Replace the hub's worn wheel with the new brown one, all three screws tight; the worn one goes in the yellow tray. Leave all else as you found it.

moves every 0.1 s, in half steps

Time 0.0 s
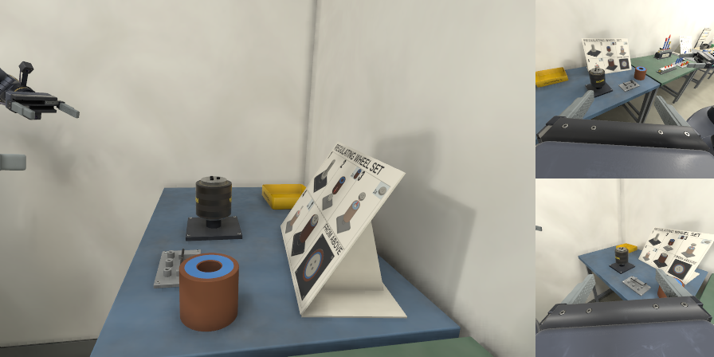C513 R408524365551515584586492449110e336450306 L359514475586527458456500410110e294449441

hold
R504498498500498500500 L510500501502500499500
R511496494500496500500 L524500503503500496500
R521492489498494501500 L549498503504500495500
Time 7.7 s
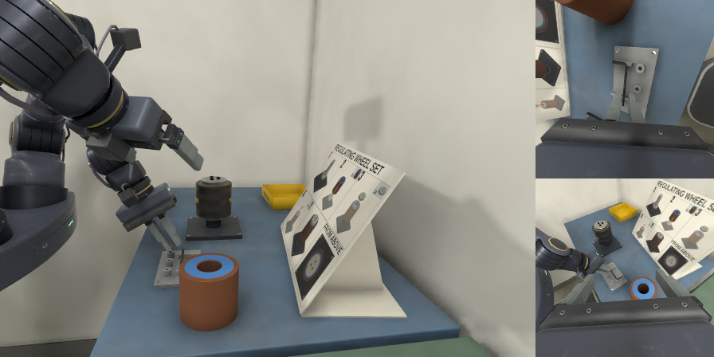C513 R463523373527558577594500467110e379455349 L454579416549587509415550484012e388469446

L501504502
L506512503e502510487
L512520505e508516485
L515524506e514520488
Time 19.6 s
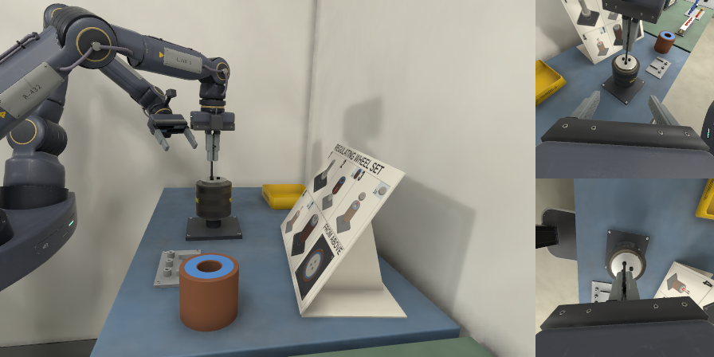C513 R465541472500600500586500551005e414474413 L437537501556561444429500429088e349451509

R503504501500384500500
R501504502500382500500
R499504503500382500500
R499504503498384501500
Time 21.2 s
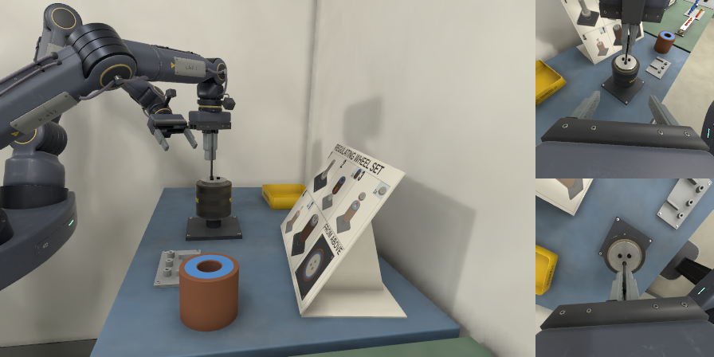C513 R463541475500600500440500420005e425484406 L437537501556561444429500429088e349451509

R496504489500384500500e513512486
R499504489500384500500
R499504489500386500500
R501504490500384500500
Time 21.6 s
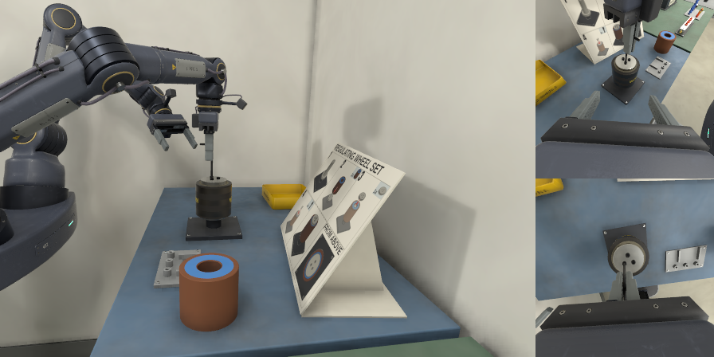C513 R463541473500600500522500403005e428486403 L437537501556561444429500429088e349451509

R501504490500390500500
R501504493500432500500
R500504496499474498500
hold
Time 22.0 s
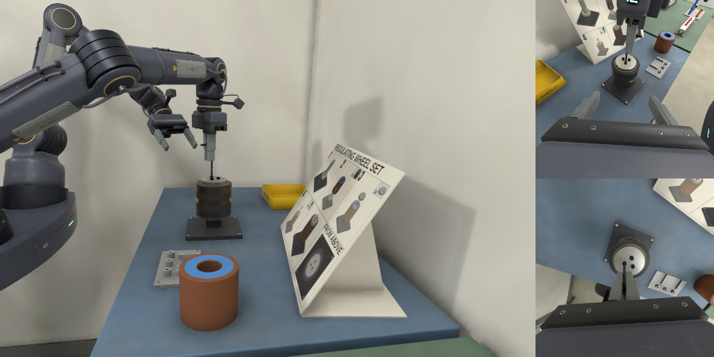C513 R463541473500600500560500420005e429487402 L437537501556561444429500429088e349451509

hold
R499494498500506500500
R499486498500518500500
R497486499500556500500e497496506
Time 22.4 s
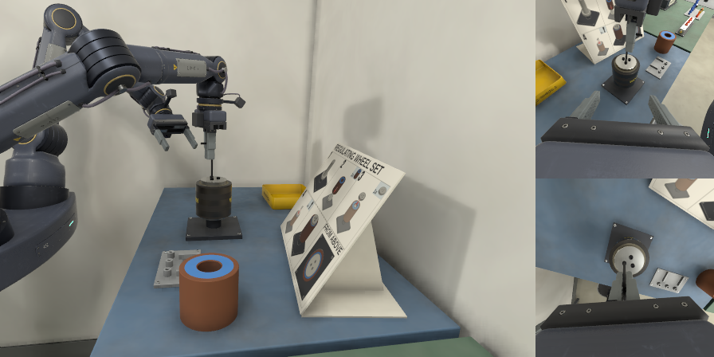C513 R463539473500600500550500414005e428486403 L437537501556561444429500429088e349451509

R496492502500592500500e495494507
R497498504500610500500e492492511
R497498504499614498500
R497498504500612500500
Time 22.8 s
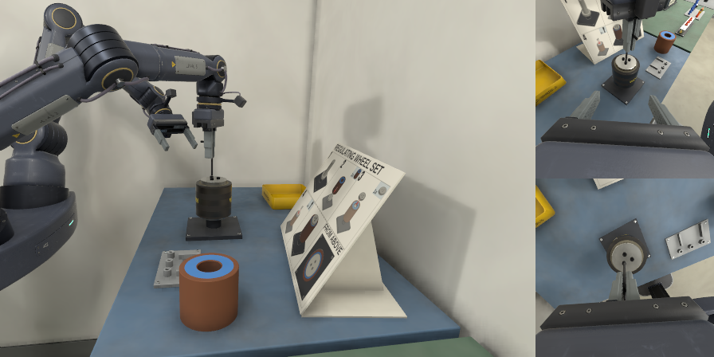C513 R463539474500600500482500402005e426484404 L437537501556561444429500429088e349451509

R500498504500612500500
R504498503500614500500
R504498503500614500500
R504498500500612500500e494500510
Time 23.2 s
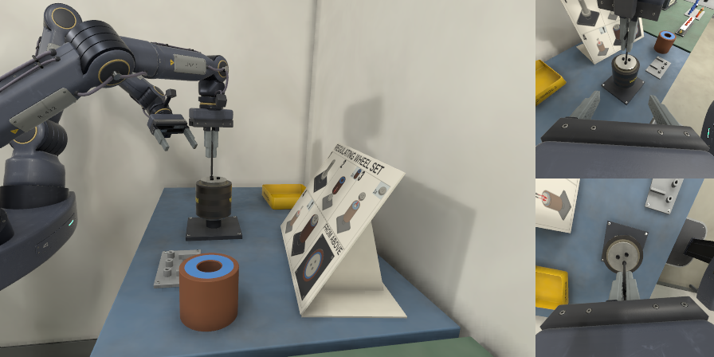C513 R464539475500600500409500459005e424482407 L437537501556561444429500429088e349451509

R504498498499610498500
R505500497500612500500
R504498498500612500500
R504498495500614500500
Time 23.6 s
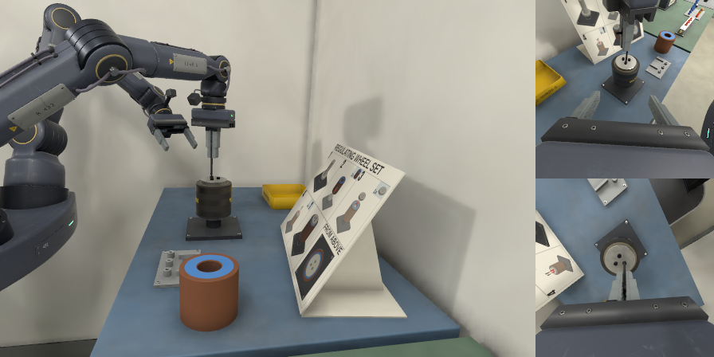C513 R465539475500600500405500532005e422481410 L437537501556561444429500429088e349451509

R503498494500612500500
R502498492502614499500
R501498493500614500500e494494501
R500498491500612500500
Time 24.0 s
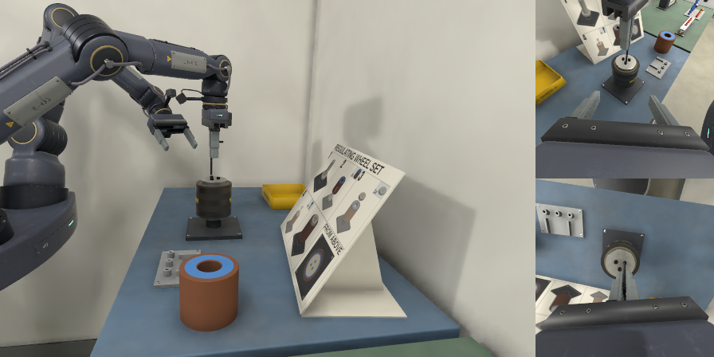C513 R466539474499600500472500596005e420479411 L437537501556561444429500429088e349451509

R500498491500612500500
R498498492500612500500
R496498493500614500500
R495498491500612500500
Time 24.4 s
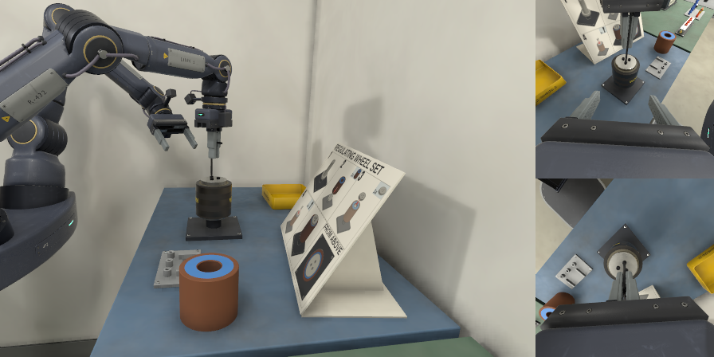C513 R466539473500600500554500584005e417476412 L437537501556561444429500429088e349451509

R493498492500612500500
R492498493500612500500e489490504
R493498495499608498500e489492504
R495498496499584498500
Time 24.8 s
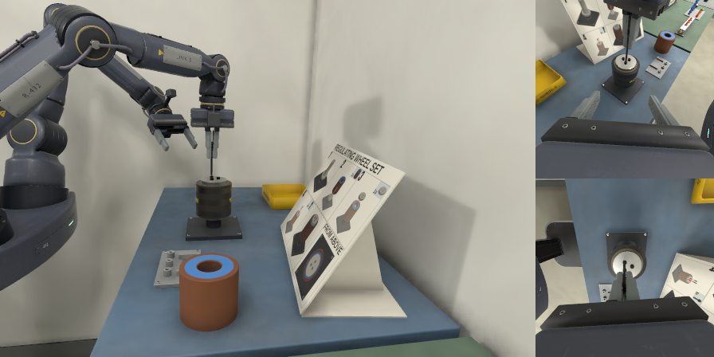C513 R465539472500600500598500520005e414474413 L437537501556561444429500429088e349451509

R496500497502556499500
R496506497502530499500
R498512496500508500500
R499510498500492500500
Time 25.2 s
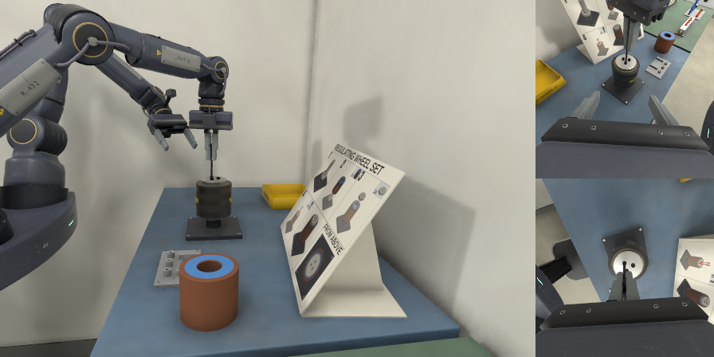C513 R464541472500600500600500501005e413473413 L437537501556561444429500429088e349451509

R501504497500474500500
R502500499500438500500
R504500498500402500500
R503500501500386500500
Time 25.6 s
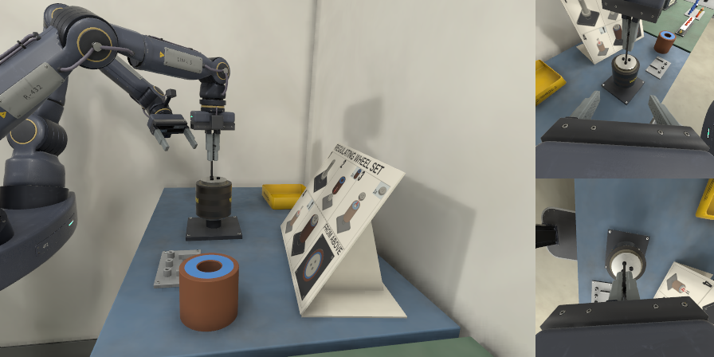C513 R465541472500600500585500552005e415474412 L437537501556561444429500429088e349451509

R503500501500382500500
R502500504500382500500
R501500502500384500500
R499500503500382500500
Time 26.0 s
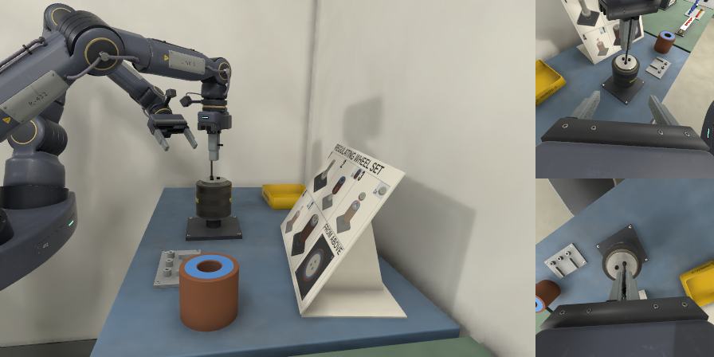C513 R466540473500600500513500599005e418477411 L437537501556561444429500429088e349451509

R497500504500386500500e519520494
R496500502498386501500
R495500503498384501500
R494500501500384500500
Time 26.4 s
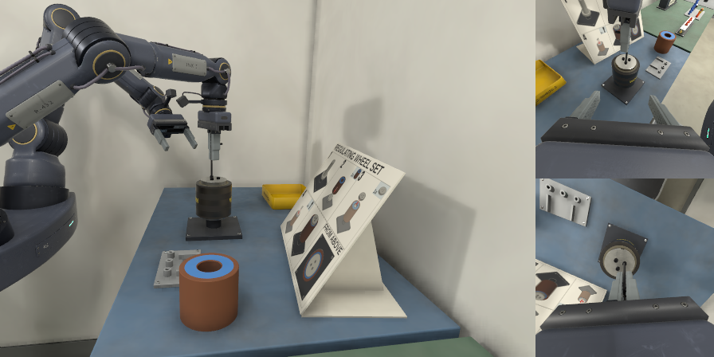C513 R466540475500600500433500574005e421480410 L437537501556561444429500429088e348451509

R493500499501384502500
R493500499498382501500
R492500498498384501500
R491500496500384500500
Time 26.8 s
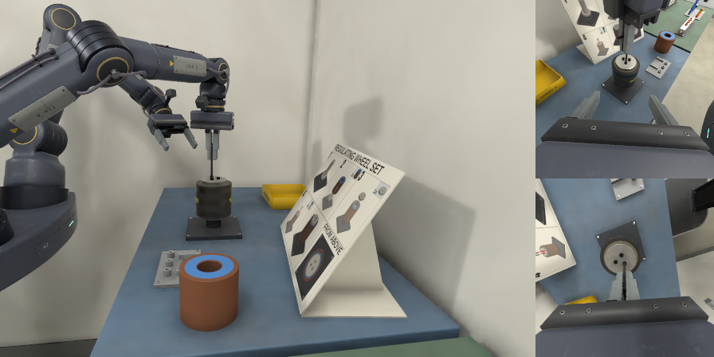C513 R465540475500600500400500507005e423482409 L437537501556561444429500429088e348451509

R492500493500382500500e516512487
R492500493500384500500
R493500492498386501500
R495500491499384498500
